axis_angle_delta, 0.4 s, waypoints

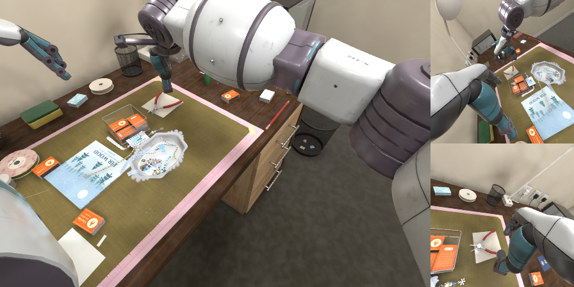R 610 526 94, 0 0 -100, 58 81 0, 27, tips 24 25 134, 25 90 136, 9 54 93. L 317 602 209, 0 0 -100, -100 0 0, 119, tips 21 14 152, 30 -130 154, 6 -130 154. Camera 240 48 476, 53 41 -74, 61 -79 0

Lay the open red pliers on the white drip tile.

right position: 0.0 0.1 1.4; rotation: -0.99 0.08 -0.14 0.5; gripper: 5.0; thumb: -0.1 -1.8 1.9; index: -0.3 1.8 1.8; middle: 0.0 0.0 0.0
left position: 0.0 -0.1 0.0
